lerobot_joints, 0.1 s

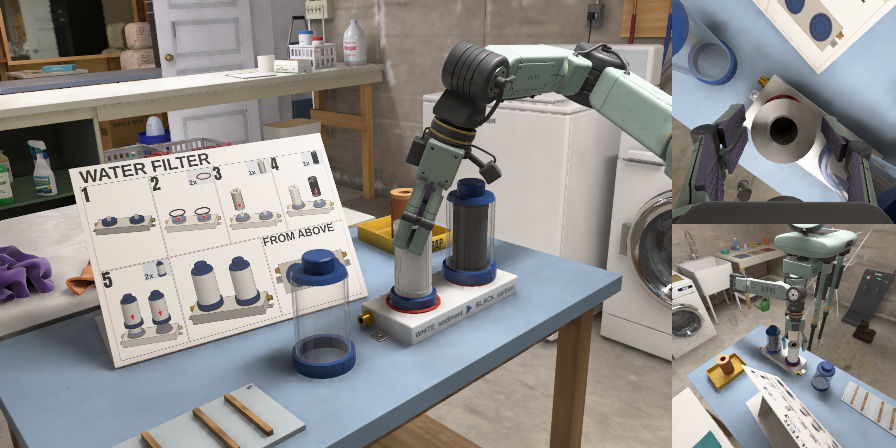R joints 33 105 -71 129 -85 85 -116, 572 250 950, 28 21 -94, 59 -81 0, 80. Torso joints 617. Camera -40 890 1264, 74 -59 -32, -64 -77 -5
{"j1.pos": 33.0, "j2.pos": 105.4, "j3.pos": -71.4, "j4.pos": 129.5, "j5.pos": -84.6, "j6.pos": 84.9, "j7.pos": -116.3, "grip.pos": 67, "t1.pos": 616.9}

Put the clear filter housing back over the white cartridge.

{"j1.pos": 33.8, "j2.pos": 107.0, "j3.pos": -67.1, "j4.pos": 128.7, "j5.pos": -80.5, "j6.pos": 86.9, "j7.pos": -116.9, "grip.pos": 66, "t1.pos": 616.9}
